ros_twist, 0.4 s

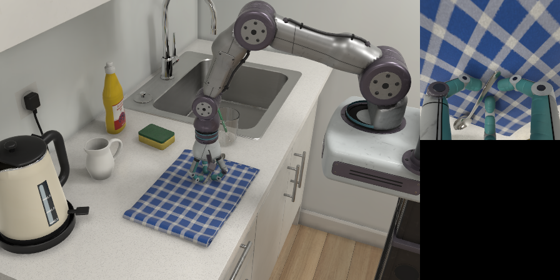R 437 87 5, -1 0 -100, 100 3 -1, 25, tips 0 -19 111, 16 9 111, -17 10 111. Camera 38 1003 781, 33 -77 -55, -92 -40 1

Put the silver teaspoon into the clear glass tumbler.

twist: {linear: {x: -0.001, y: 0.000, z: -0.006}, angular: {x: 0.00, y: 0.00, z: 0.00}}
gripper: {position: 0.025}
thumb: {thumb_x: 0.000, thumb_y: 0.000, thumb_z: 0.000}
index: {index_x: 0.000, index_y: 0.000, index_z: 0.000}
middle: {middle_x: 0.000, middle_y: 0.000, middle_z: 0.000}
